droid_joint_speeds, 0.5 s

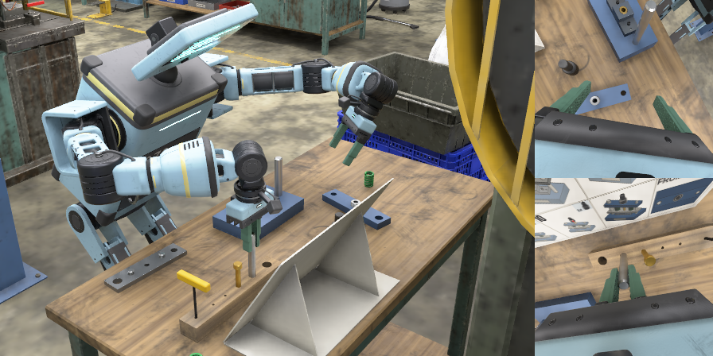R joints 130 38 -93 82 -82 94 -133, 584 -244 128, 0 0 -100, -5 -100 0, 17. L joints 123 40 -82 71 120 -105 -95, 546 237 160, -34 -37 -87, -74 67 0, 110. Torso joints 379. Base. Camera 1330 -1248 940, -51 73 -46, 82 57 -1

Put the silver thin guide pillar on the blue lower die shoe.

[0.10, -0.03, -0.01, -0.06, 0.07, 0.07, -0.02, 1.00, 0.00, 0.00, 0.00, 0.00, 0.00, 0.00, 0.00, 0.00, 0.002, 0.000, 0.000, 0.000]
